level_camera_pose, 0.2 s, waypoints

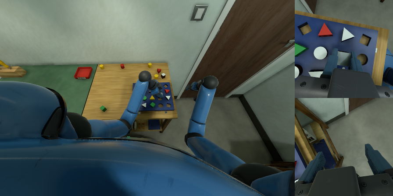R 349 606 417, 11 90 42, 97 0 -26, 94. L 101 621 388, 51 86 2, 3 0 -100, 28. Base. Camera 1486, 0 87 50, 100 0 0
R587652354511590542597500474094 L525655347551586502503500400028 B500500500

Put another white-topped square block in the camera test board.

L525656347551586502503500400000
